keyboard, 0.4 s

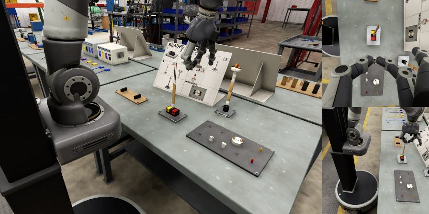R 128 218 731, -13 96 23, 71 -7 70, 4, tips 0 -16 175, 30 94 176, 0 11 178, -30 95 176. Camera 504, 1 50 87, 100 -2 0

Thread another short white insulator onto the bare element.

> a33 r8 w38 x4
